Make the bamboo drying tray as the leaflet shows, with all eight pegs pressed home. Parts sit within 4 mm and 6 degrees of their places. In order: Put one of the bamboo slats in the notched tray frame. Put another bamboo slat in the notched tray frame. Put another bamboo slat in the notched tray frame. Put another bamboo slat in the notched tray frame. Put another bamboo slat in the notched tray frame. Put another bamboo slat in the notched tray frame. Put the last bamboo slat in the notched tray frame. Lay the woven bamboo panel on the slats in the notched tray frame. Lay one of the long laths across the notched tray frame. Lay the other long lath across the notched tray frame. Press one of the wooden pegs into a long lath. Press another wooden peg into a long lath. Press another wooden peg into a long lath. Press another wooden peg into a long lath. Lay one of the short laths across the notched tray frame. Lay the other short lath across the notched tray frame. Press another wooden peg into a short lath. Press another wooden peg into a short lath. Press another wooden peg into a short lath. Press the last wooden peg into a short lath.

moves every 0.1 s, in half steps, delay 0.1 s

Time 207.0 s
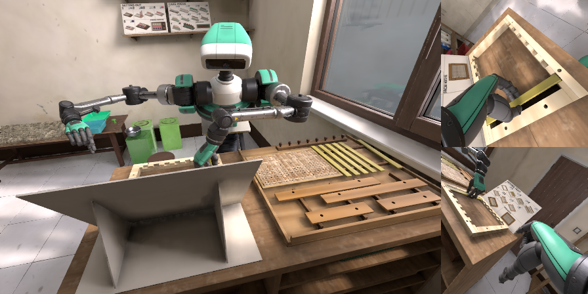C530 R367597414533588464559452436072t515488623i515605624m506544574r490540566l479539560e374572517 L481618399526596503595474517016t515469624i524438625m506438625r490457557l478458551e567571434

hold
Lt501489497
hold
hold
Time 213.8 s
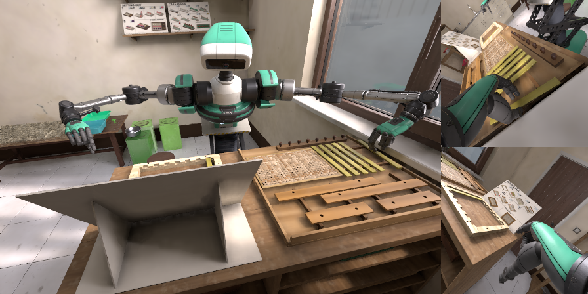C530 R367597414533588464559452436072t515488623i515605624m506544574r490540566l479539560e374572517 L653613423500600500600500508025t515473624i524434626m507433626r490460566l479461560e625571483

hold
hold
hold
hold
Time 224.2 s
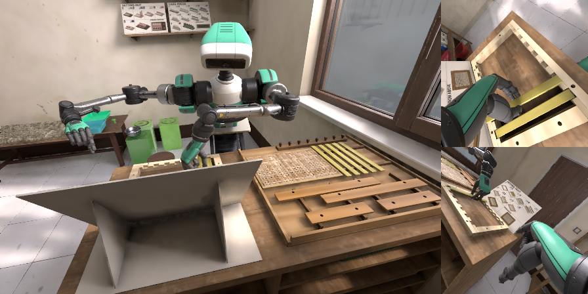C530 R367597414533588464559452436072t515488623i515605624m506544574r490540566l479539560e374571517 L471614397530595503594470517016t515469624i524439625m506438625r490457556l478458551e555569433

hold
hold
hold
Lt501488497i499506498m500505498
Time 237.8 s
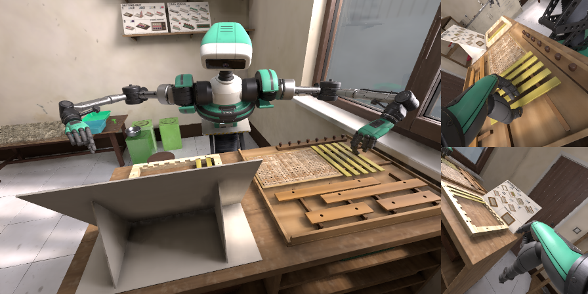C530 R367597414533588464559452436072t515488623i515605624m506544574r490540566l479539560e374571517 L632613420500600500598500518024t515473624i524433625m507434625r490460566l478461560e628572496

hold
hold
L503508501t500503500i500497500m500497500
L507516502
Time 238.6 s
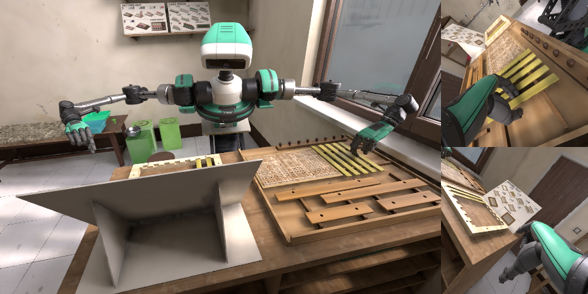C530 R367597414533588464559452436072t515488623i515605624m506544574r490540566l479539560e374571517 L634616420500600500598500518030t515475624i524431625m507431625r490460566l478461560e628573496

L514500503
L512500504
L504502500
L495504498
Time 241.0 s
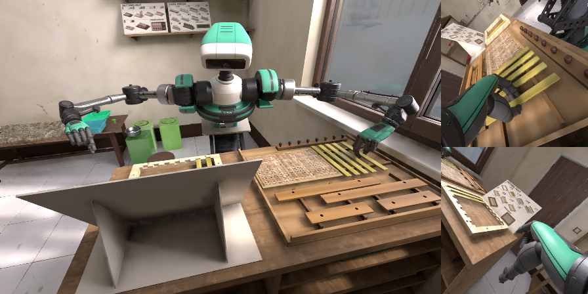C530 R367597414533588464559452436072t515488623i515605624m506544574r490540566l479539560e374571517 L635618420500600500598500518015t515468624i524438625m507438625r490460561l479461555e628573496

L498470501t501483495i498509498m499509497r500499497l500500498
L481456497t501484495i499508498m499508497
L450452492501500497500t501486496i499507498m500507498r500499498l500499498
L421462490500500496500t501488496i499506498m500506498
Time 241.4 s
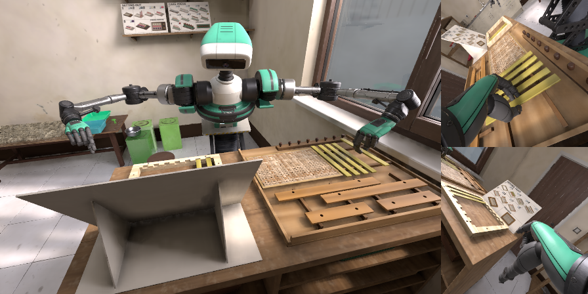C530 R367597414533588464559452436072t515488623i515605624m506544574r490540566l479539560e374571517 L633611419500600500598500518015t515468624i524438625m506438625r490459558l479461553e628572496

L402480485500500496500t501490497i499505498m500505498r500499499l500499499
L391492485500500496500t501492498i499504499m500504498l500499499
L389498485500500496500r499499499
L390500487500500496500r499499499l500499499
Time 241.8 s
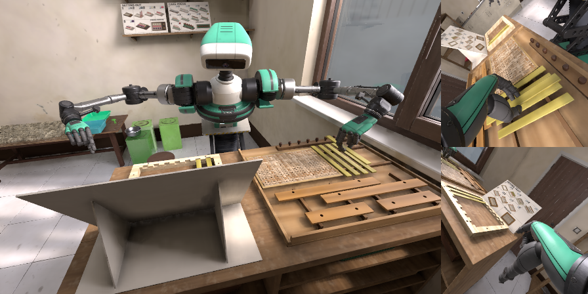C530 R367597414533588464559452436072t515488623i515605624m506544574r490540566l479539560e374571517 L612607416505600500598495518016t515469624i523438625m507438625r490458557l478459551e628571498

L389500485501500497500t501491497m499505498
L389498485501500497500r500499499l500499500
L389498485499500496500e492508464
L389500485499500496500t501489497i500506498e490508457
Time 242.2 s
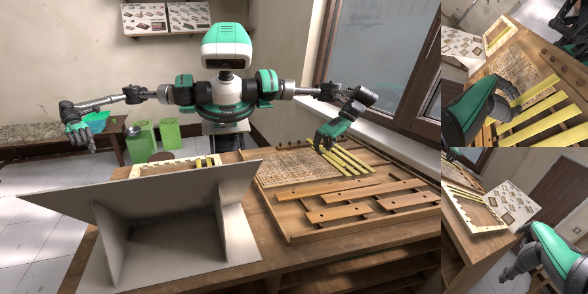C530 R367597414533588464559452436072t515488623i515605624m506544574r490540566l479539560e374571517 L589607413508600501598492518016t515469624i523438626m506438625r490457556l478458551e627573494

L391500485500500496500t501486496i499507497m500507497e485512446
L391502485500500496500t501485495i499508497
L391500485500500496500
L391500485500500496500t501483495i499508498m500508497
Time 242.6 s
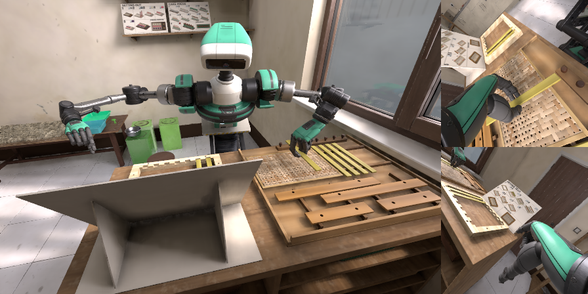C530 R367597414532588464559452436072t515488623i515605624m506544574r490540566l479539560e374572517 L566608410512599502598488518015t515468624i523438625m506438625r490457556l478458551e624576482

L391500485499500496500t502482494i499509497m499509496
L390500487499502496500
L390500487500500494500e447502424
L389498485500500494500t501484495i499508498m500508497e440496425
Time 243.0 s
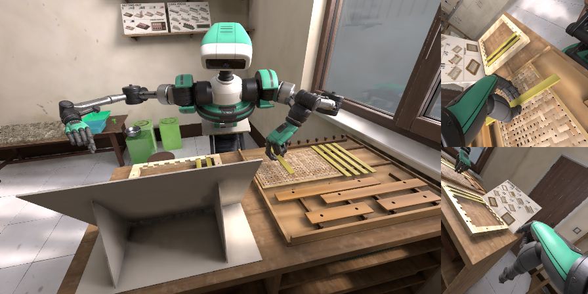C530 R367597414532588464559452436072t515488623i515605624m506544574r490540566l479539560e374572517 L543608407516599502597484517015t515468624i524438625m506438625r490457556l478458551e616580466

L389498485500500496500e432496426
L389498485500500496500e426498430
L388498484499500496500e421494434
L391498485499500496500t501486496i498507497m500507497e415490441
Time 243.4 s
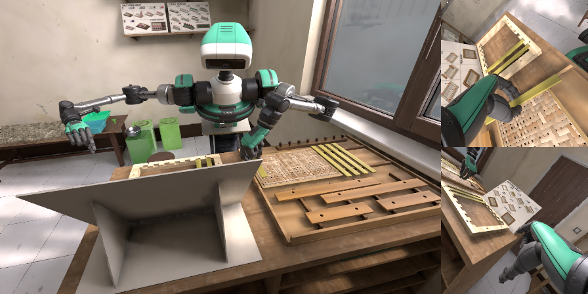C530 R367597414532588464559452435072t515488623i515605624m506544574r490540566l479539560e374571517 L519607404520598503596479517015t515468624i524438625m506438625r490457556l478458551e601579450

L391502485500500496500t501487496e411490447
L391498485499500496500i499506498e405484454
L391498485499500496500e399484460
L390498483499500496500t502484495i499507498e395482468
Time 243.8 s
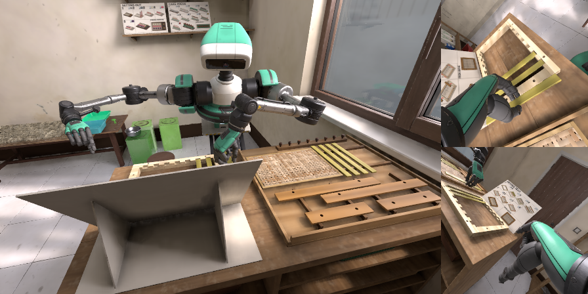C530 R367597414532588464559452435072t515488623i515605624m506544574r490540566l479539560e374572517 L496607400524597503596476517015t515468624i523438625m507438625r490457556l478458551e582576439

L391500485500500496500i499508498e390480476
L394500486500502496500t502485495
L398500486499502496500e395470496
L411508487499500496500e409462503
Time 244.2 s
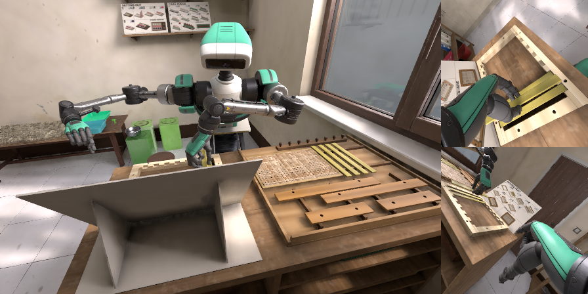C530 R367597414532588464559452435072t515488623i515605624m506544574r490540566l479539560e374571517 L473607397528596504595472516015t515468624i524438625m507438625r490457556l478458551e559572433

L431518488t501487496i499507498e430462508
L458526493e459476505
L483528496498500501500i499506498m499506498e486492503
L499522496t501488497
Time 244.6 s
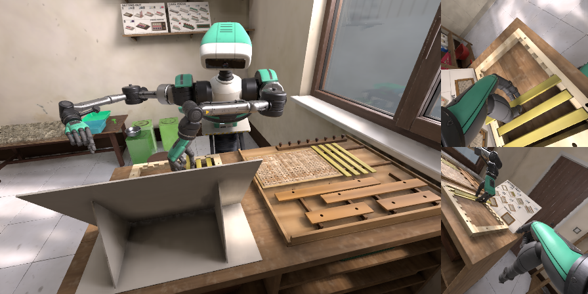C530 R367597414533588464559452436072t515488623i515605624m506544574r490540566l479539560e374571517 L460612396530595503594470517015t515468624i524438625m507438625r490457556l478458551e543565435

hold
L502502499
hold
Lt501489497i499505498m500505498
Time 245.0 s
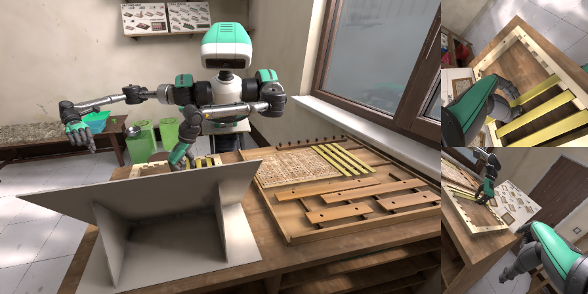C530 R367597414533588464559452436072t515488623i515605624m506544574r490540566l479539560e374571517 L460614395530595503594470517016t515469624i524438625m506438625r490457556l478458551e543565435

hold
Lt501490497
Lt501489497
Lt502488497i499506499m499506498
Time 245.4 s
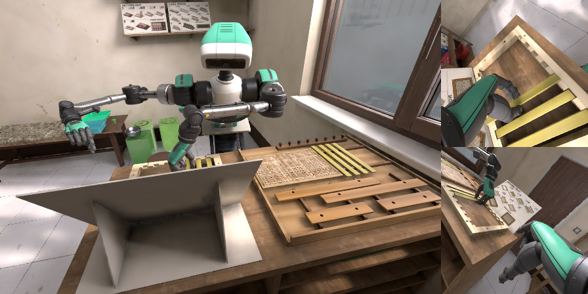C530 R367597414533588464559452436072t515488623i515605624m506544574r490540566l479539560e374571517 L460614395530595503594470517016t515469624i524438625m507438625r490457556l478458551e543565435

Lt502487496
hold
Lt501489497
Lt501491497i499506498m500505498
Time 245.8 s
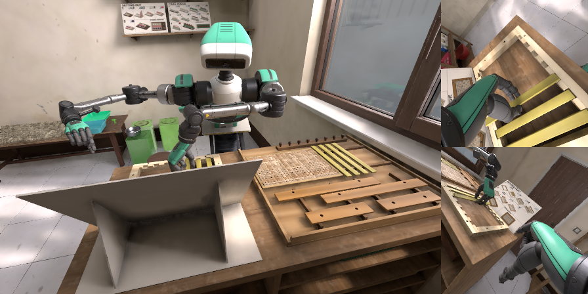C530 R367597414533588464559452436072t515488623i515605624m506544574r490540566l479539560e374571517 L460614395530595503594470517015t515468624i524438626m506438625r490457556l478458551e543565435

hold
Lt500492498i499505498m500504498
Lt501490497m500505498
Lt501487497i499506498m500506498
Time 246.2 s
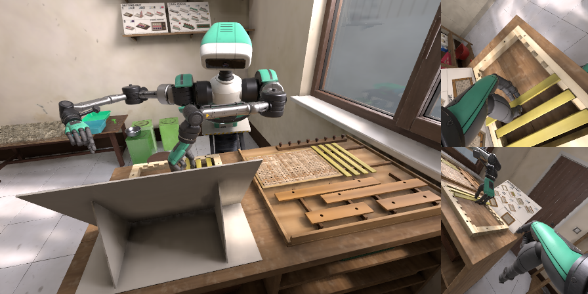C530 R367597414533588464559452436072t515488623i515605624m506544574r490540566l479539560e374571517 L460614395530595503594470517016t515469624i523438625m506438625r490457556l478458551e543565435

Lt501485496i499507498
hold
Lt501487496
Lt501488496
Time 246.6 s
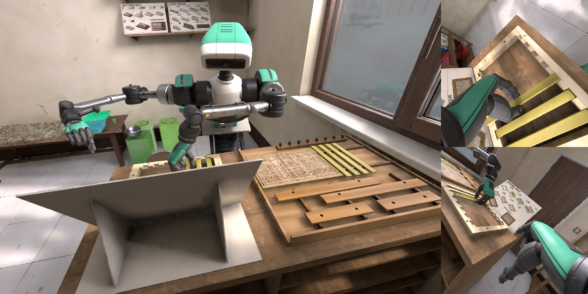C530 R367597414533588464559452436072t515488623i515605624m506544574r490540566l479539560e374571517 L460614395530595503594470517015t515468624i523438625m506438625r490457556l478458551e543565435

Lt501489497i500506498
Lt501490497m500505497
Lm500505498
Lt501490497i499505499
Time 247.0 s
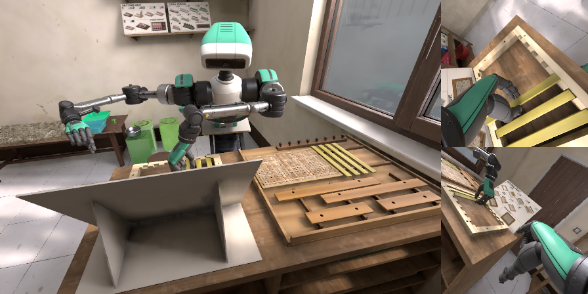C530 R367597414533588464559452436072t515488623i515605624m506544574r490540566l479539560e374571517 L460614395530595503594470517016t515469624i524438625m507438625r490457556l478458551e543565435

Lt501489497
L500500500
L503506501497502503500i499506498
L503510503496504506500t501490497
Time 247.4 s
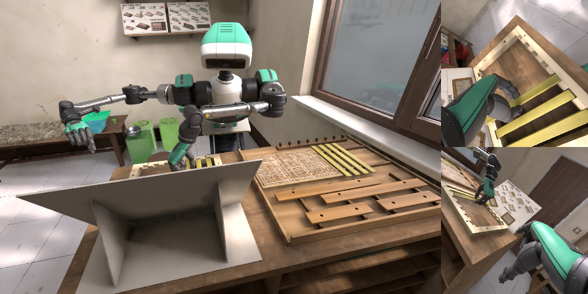C530 R367597414533588464559452436072t515488623i515605624m506544574r490540566l479539560e374571517 L460614395530595503594470517016t515469624i524438625m507438625r490457556l478458551e543565435

L504510500i499505498
L501508502
L500506504
L498504507t501489497i499506499m499506498
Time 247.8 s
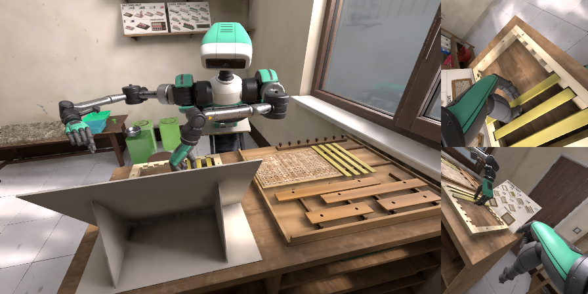C530 R367597414533588464559452436072t515488623i515605624m506544574r490540566l479539560e374571517 L461616395527596501595473515016t515469624i523438625m507438625r490457556l478458551e545567434

L500502504503500501500t501487496i499506498m499506497
L498502501504500500500i499507498
L495502498i499506498
L492500497501500504500m500506498
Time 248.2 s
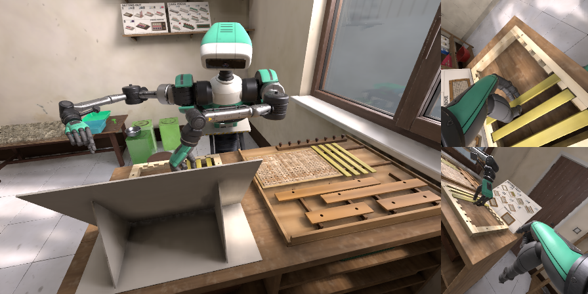C530 R367597414533588464559452436072t515488623i515605624m506544574r490540566l479539560e374571517 L460617396527596503595473515015t515468624i523438625m506438625r490457556l478458551e545568434

L497502499497500519500
L506506500493500533500e568522493
L511508500494500539500
L511508500494500534500
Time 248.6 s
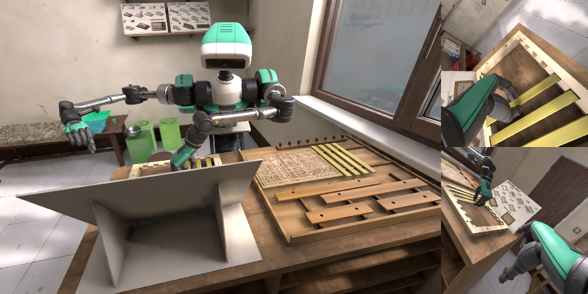C530 R367597414533588464559452436072t515488623i515605624m506544574r490540566l479539560e374571517 L460618395512599500598488515015t515469624i523438625m506438625r490457556l478458551e551570433

L505506502497500520500
hold
L500498500501500502500
hold
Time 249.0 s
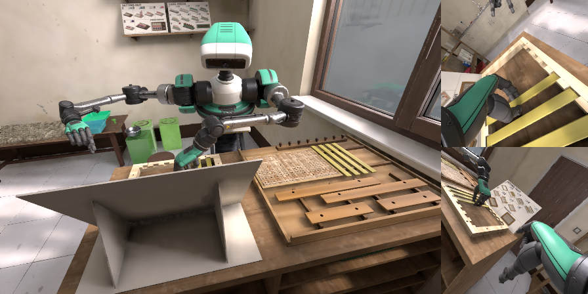C530 R367597414533588464559452436072t515488623i515605624m506544574r490540566l479539560e374571517 L460619396499600498599501516015t515468624i523438625m507438625r490457556l478458551e560575434

hold
L501500502
hold
hold
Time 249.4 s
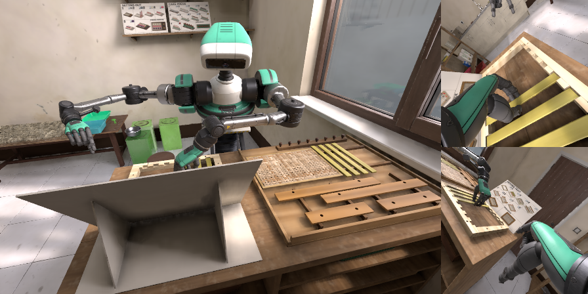C530 R367597414533588464559452436072t515488623i515605624m506544574r490540566l479539560e374571517 L460619396499600498599501516015t515468624i523438625m507438625r490457556l478458551e561576434

hold
hold
hold
hold
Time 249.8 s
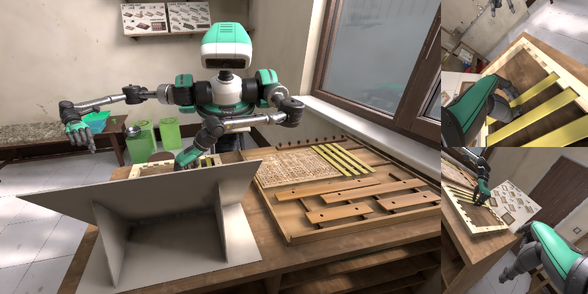C530 R367597414533588464559452436072t515488623i515605624m506544574r490540566l479539560e374571517 L460619396499600498599501516015t515468624i523438625m507438625r490457556l478458551e561576434

hold
hold
hold
hold
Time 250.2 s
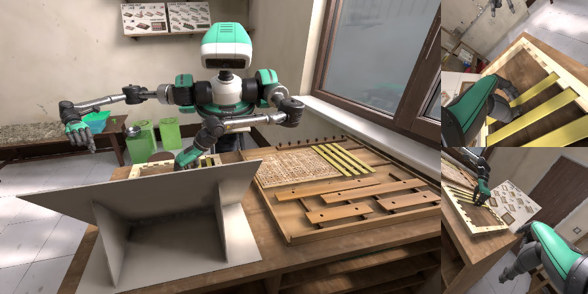C530 R367597414533588464559452436072t515488623i515605624m506544574r490540566l479539560e374571517 L460619396499600498599501516015t515468624i523438625m507438625r490457556l478458551e561576434

hold
hold
hold
hold
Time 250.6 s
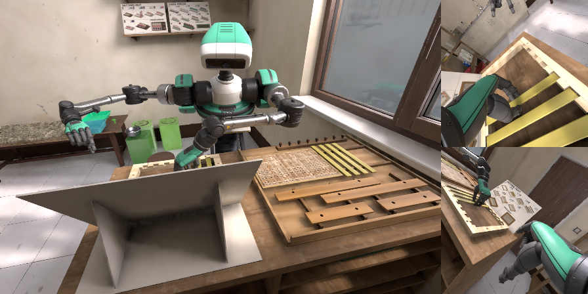C530 R367597414533588464559452436072t515488623i515605624m506544574r490540566l479539560e374571517 L460619396499600498599501516015t515468624i523438625m507438625r490457556l478458551e561576434

hold
hold
hold
Lt501488497
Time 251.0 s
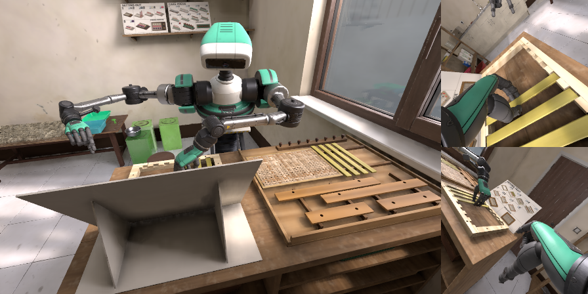C530 R367597414533588464559452436072t515488623i515605624m506544574r490540566l479539560e374571517 L460619396499600498599501516015t515468624i523438625m507438625r490457556l478458551e561576434

Lt500494499i500503499m500503499
Lt500501500i500499500m500499500
hold
Lt500501500i500498500m500498500
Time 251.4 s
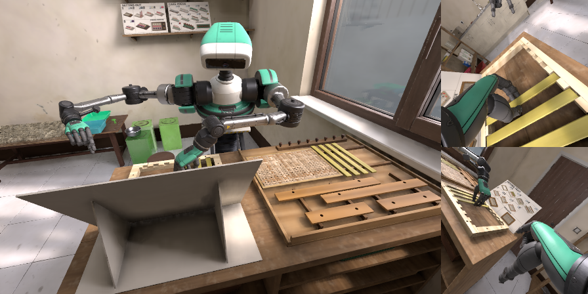C530 R367597414533588464559452436072t515488623i515605624m506544574r490540566l479539560e374571517 L460619396499600498599501516018t515470624i523437625m507437625r490457556l478458551e561576434

Lt500502500i500498500m500498500
Li500498500m500498500
Lm500498500r500500501l500500501
Lt500501500r500502504l501502504
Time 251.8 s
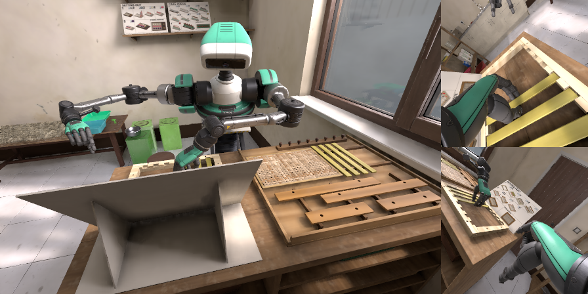C530 R367597414533588464559452436072t515488623i515605624m506544574r490540566l479539560e374571517 L460619396499600498599501516022t515472624i523434625m507435625r490457556l478458551e561576434

L500498500r500501504l500501503
L500496500t500501500i500499500r500502506l501502505
L500484500l500500503
L501468502r500500504l500500503
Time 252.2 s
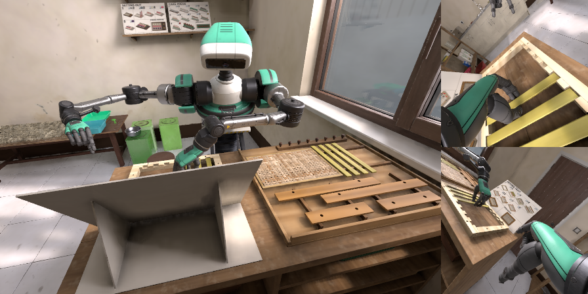C530 R367597414533588464559452436072t515488623i515605624m506544574r490540566l479539560e374571517 L460618395499600498599501516024t515472624i523434625m507434626r490459562l478460556e561575434

L501452502r500500502l500500502
L500444500r500500502
L500448500r500500502
L500462500l501500501
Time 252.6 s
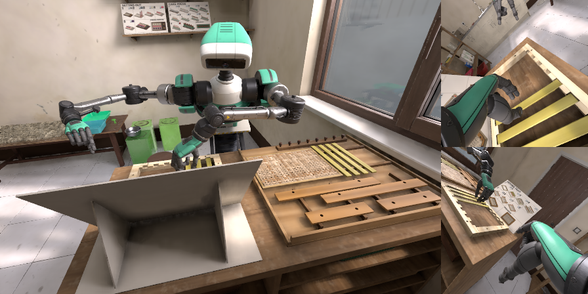C530 R367597414533588464559452436072t515488623i515605624m506544574r490540566l479539560e374571517 L460608396499600498599502516024t515473624i523433625m507434625r490460565l478460558e560572434

L500478500r500500501
hold
Ll500501501
hold
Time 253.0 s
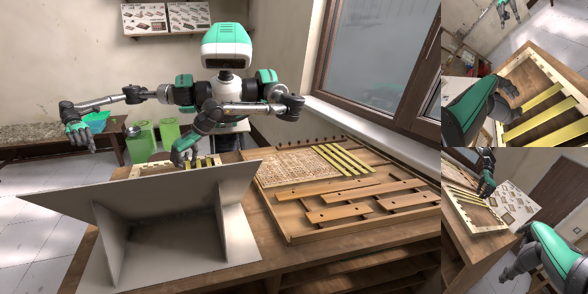C530 R367597414533588464559452436072t515488623i515605624m506544574r490540566l479539560e374571517 L460605396499600498599501516024t515473624i523433625m507434626r490460566l479460559e560570433

hold
hold
B500497500
B501486500
